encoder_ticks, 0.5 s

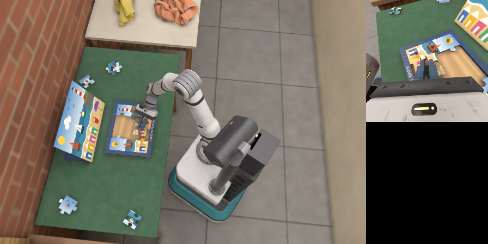R joints 6 23 128 -121 -65 -149, 438 137 76, -11 79 -60, 99 15 2, 10. Torso joints 349. Base. Camera -77 502 1560, 21 -33 -92, -82 -57 1
2112,2311,3500,677,1311,348,10,349,0,0,2048

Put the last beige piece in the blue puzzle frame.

2100,2346,3515,673,1322,296,0,349,0,0,2048
